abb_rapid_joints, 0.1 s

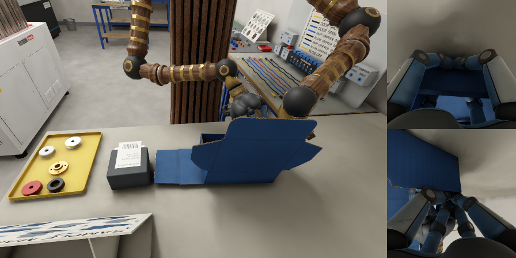R joints 44 25 -101 111 5 -62 -18, 588 157 88, 56 47 -68, -8 85 52, 7, tips 0 -6 177, 0 11 178, -7 21 187, -12 7 184. L joints 37 68 -108 86 72 -74 -80, 662 160 19, -7 0 -100, 71 71 -5, 11, tips 0 18 171, 13 5 169, -3 -13 169, -14 -2 170. Torso joints 501. Base. Camera 1075 -183 549, -76 12 -64, 11 99 6
T_ROB_R: MoveAbsJ [44.1,24.6,-100.5,111.3,4.9,-61.9,-17.8], vmax, fine, tool0;
T_ROB_R: g_MoveTo 7.2;
T_ROB_R: Set_thumb [0.0,-5.6,177.0];
T_ROB_R: Set_index [0.2,11.2,177.9];
T_ROB_R: Set_middle [-7.0,21.1,187.2];
T_ROB_R: Set_ring [-12.2,6.9,184.4];
T_ROB_L: MoveAbsJ [37.4,68.3,-107.7,86.1,71.6,-74.4,-80.3], vmax, fine, tool0;
T_ROB_L: g_MoveTo 11.4;
T_ROB_L: Set_thumb [0.0,17.8,171.3];
T_ROB_L: Set_index [13.3,5.3,168.9];
T_ROB_L: Set_middle [-2.5,-13.2,169.4];
T_ROB_L: Set_ring [-13.6,-2.5,169.7];
Set_torso [500.6];
Set_base [0.0,0.0,0.0];

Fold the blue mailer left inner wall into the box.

T_ROB_R: MoveAbsJ [43.0,24.6,-99.6,108.7,5.9,-62.1,-18.2], vmax, fine, tool0;
T_ROB_R: g_MoveTo 0.0;
T_ROB_R: Set_thumb [0.0,-3.4,175.1];
T_ROB_R: Set_index [-3.7,0.1,176.4];
T_ROB_R: Set_middle [0.3,-6.3,176.3];
T_ROB_R: Set_ring [5.9,-0.6,176.0];
T_ROB_L: MoveAbsJ [37.0,68.1,-107.8,85.4,71.9,-74.3,-80.8], vmax, fine, tool0;
T_ROB_L: g_MoveTo 0.0;
T_ROB_L: Set_thumb [0.0,11.8,168.2];
T_ROB_L: Set_index [5.0,-0.2,164.7];
T_ROB_L: Set_middle [-0.5,-3.1,163.4];
T_ROB_L: Set_ring [-2.8,0.3,163.2];
Set_torso [498.3];
Set_base [-0.1,-0.1,0.0];
